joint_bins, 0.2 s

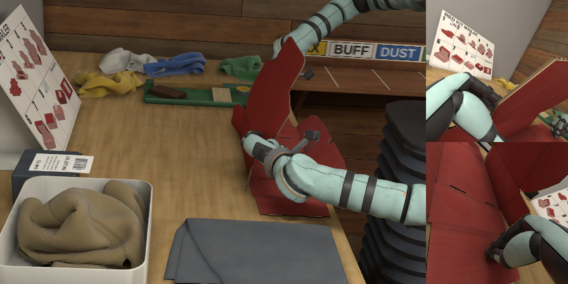R joints 40 74 -62 104 96 -26 -20, 451 -257 13, 8 9 -99, 60 79 12, 0, tips 11 41 102, 17 37 103, 4 39 103. L joints 19 28 -15 87 128 -53 5, 485 103 103, -17 -97 -19, -96 20 -18, 47, tips 5 16 100, 18 -44 105, 4 -44 106. Torso joints 261. Base. Camera 615 1386 645, -2 -92 -40, -100 -1 7

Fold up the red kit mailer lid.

128 128 128 128 128 128 128 0 128 128 128 128 128 128 128 128 128 126 132 121 138 107 160 154 149 128 128 128 128 128 128 128 128 128 128 128 128 128
